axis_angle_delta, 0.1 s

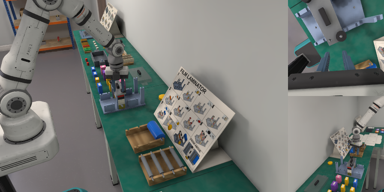R 517 113 158, 0 1 -100, 90 -44 0, 33. Base. Camera 205 -889 789, 35 76 -55, 90 -43 -3

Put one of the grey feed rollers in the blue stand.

position: -0.4 -5.7 -0.9; rotation: -0.12 -0.03 0.99 5.0
base: 0.0 0.0 0.0
